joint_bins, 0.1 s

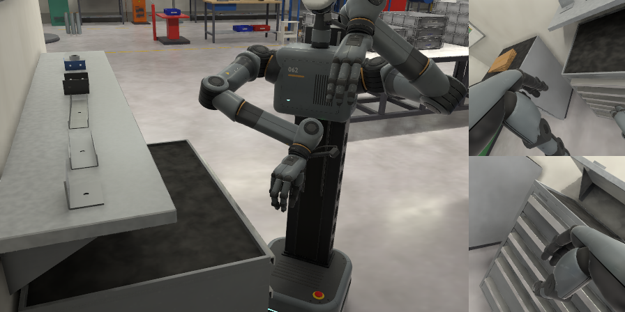R joints 77 27 -91 102 27 -90 118, 574 75 904, 25 1 -97, 93 -27 24, 38, tips 17 20 124, 26 74 125, 6 74 125, -13 40 67. L joints 70 60 -26 112 68 -107 53, 570 185 1235, 0 0 -100, -100 0 0, 96, tips 17 13 122, 29 -106 123, 6 -107 125, -18 -107 121. Torso joints 631. Camera 1558 365 1489, -83 -38 -40, -42 91 2

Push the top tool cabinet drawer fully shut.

done
